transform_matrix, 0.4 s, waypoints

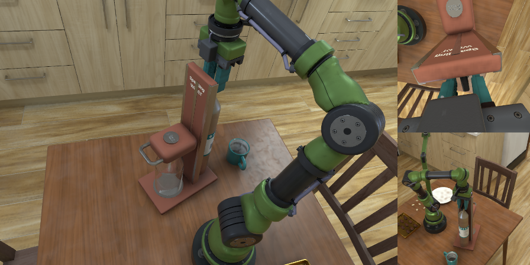R 195 -197 376, 0 0 -100, 92 -38 0, 28. Camera 11 289 783, 25 -61 -75, -86 -50 11
matrix: 0.381 0.924 -0.002 0.195 0.924 -0.381 0.003 -0.197 0.002 -0.003 -1.000 0.376; gripper: 0.028

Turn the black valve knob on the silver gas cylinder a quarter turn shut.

matrix: 0.383 0.924 -0.002 0.195 0.924 -0.383 0.003 -0.198 0.002 -0.003 -1.000 0.376; gripper: 0.003
